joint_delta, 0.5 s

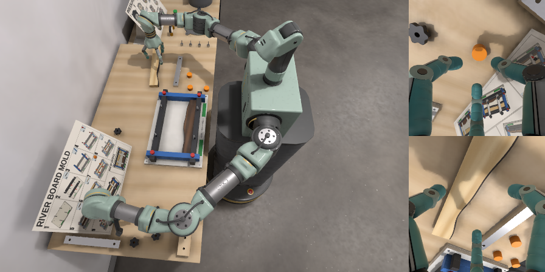R joints 79 46 -70 58 -142 118 -35, 595 -438 79, -1 1 -100, -100 -9 1, 97, tips 0 -57 146, 49 28 147, -49 28 146. L joints 85 51 -82 62 -131 112 34, 579 453 91, 0 0 -100, 52 86 0, 47, tips 0 32 147, 27 -16 147, -27 -16 147. Torso joints 377. Base. Camera 228 521 1002, 4 -43 -90, -100 -7 -1

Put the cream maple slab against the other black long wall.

R479480508458504462497501t500500500i500500500m500500500 L466494511480506460505499t500499500i500501500m500500500 B500500500
